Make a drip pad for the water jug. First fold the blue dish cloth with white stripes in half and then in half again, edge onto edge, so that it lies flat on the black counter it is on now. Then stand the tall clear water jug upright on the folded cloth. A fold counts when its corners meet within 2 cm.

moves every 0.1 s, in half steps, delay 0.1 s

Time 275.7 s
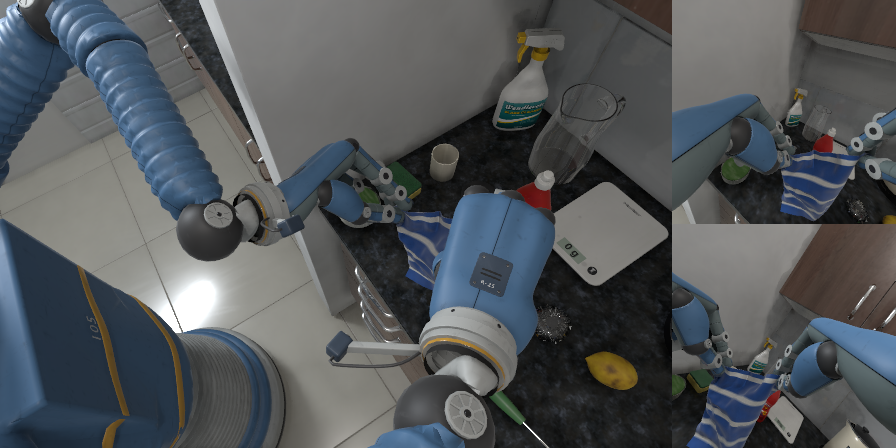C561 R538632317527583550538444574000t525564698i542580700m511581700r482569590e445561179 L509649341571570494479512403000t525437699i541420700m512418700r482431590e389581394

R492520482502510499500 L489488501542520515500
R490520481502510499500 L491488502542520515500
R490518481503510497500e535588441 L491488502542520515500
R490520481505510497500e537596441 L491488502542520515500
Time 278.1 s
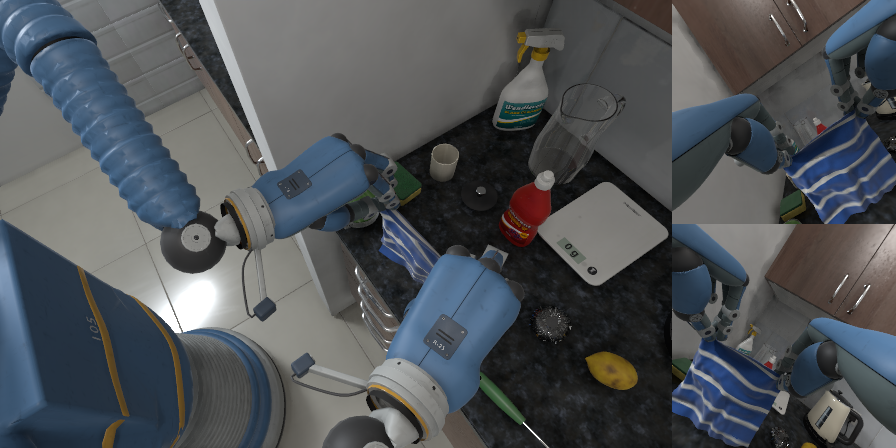C561 R536646306540578547551438560000t526564698i542580700m511581700r482569590e455604151 L505646343551579534434561457000t525437699i541420700m511418700r482431590e380564380

hold
hold
hold
hold
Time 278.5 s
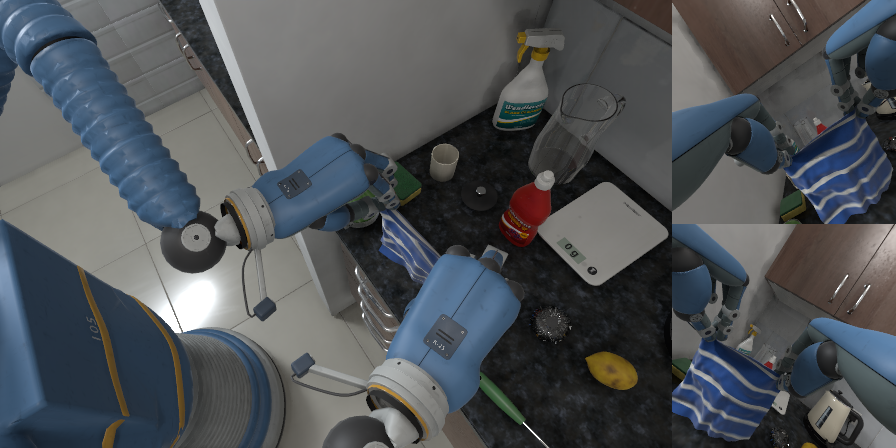C561 R536646306540578547551438560000t526564698i542580700m511581700r482569590e456605151 L505646343551579534434561457000t525437699i541420700m511418700r482431590e380564380

hold
hold
hold
hold
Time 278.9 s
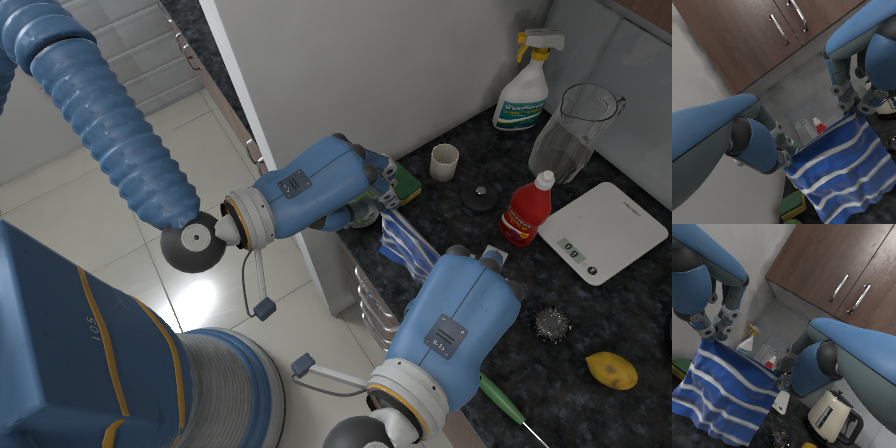C561 R536646306540578547551438560000t526564698i542580700m511581700r482569590e456605151 L505646343551579534434561457000t525437699i541420700m511418700r482431590e380564380

hold
hold
hold
hold
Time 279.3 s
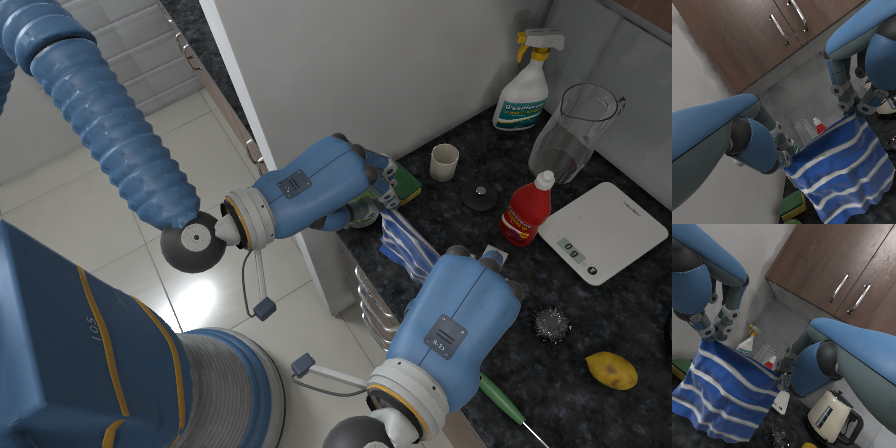C561 R536646306540578547551438560000t526564698i542580700m511581700r482569590e456605151 L505646343551579534434561457000t525437699i541420700m511418700r482431590e380564380

hold
hold
hold
hold
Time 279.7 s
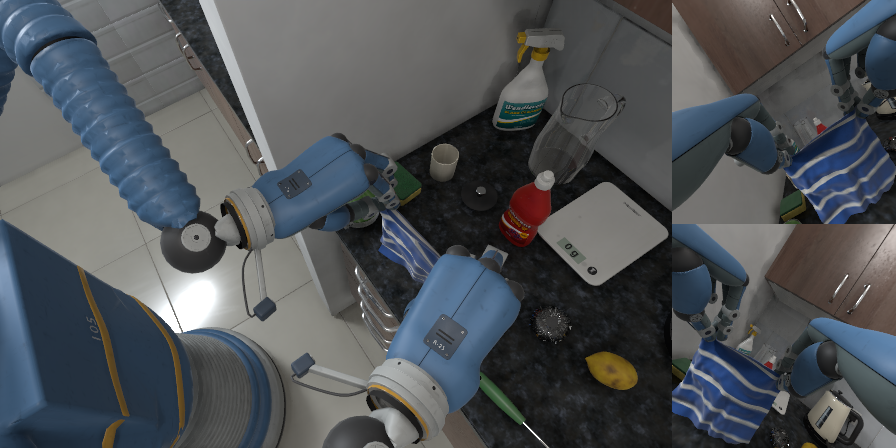C561 R536646306540578547551438560000t526564698i542580700m511581700r482569590e455605151 L505646343551579534434561457000t525437699i541420700m511418700r482431590e380564380

hold
hold
hold
hold
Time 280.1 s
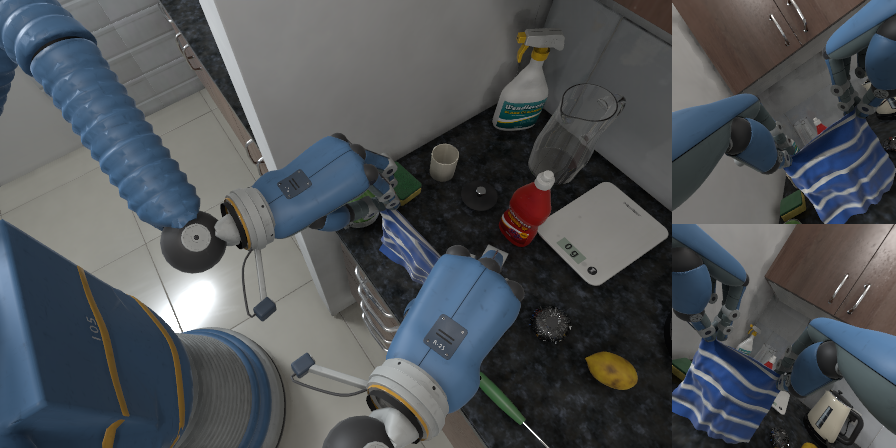C561 R536646306540578547551438560000t526564698i542580700m511581700r482569590e455605151 L505646343551579534434561457000t525437699i541420700m511418700r482431590e380564380

hold
hold
hold
hold
hold
